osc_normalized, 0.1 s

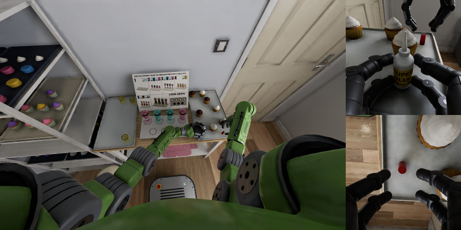R 426 -429 56, 0 0 -100, 100 8 0, 35, tips 19 -25 146, 18 26 146, -18 26 146, -18 -26 146. L 457 -261 35, 13 -96 -25, -99 -14 -1, 22, tips 19 19 146, 18 -19 147, -18 -20 146, -18 19 147. Base. Camera 103 -8 807, 54 -5 -84, -9 -100 0

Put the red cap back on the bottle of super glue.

[-0.001, -0.005, -0.035, 0.000, 0.000, 0.000, 0.47, 0.000, 0.000, 0.006, 0.000, 0.011, 0.012, 0.000, 0.011, 0.006, 0.000, -0.011, 0.012, 0.000, 0.000, 0.000, 0.000, 0.000, 0.000, 0.88, 0.000, 0.000, 0.000, 0.000, 0.000, 0.000, 0.000, 0.000, 0.000, 0.000, 0.000, 0.000, 0.000, 0.000, 0.000]
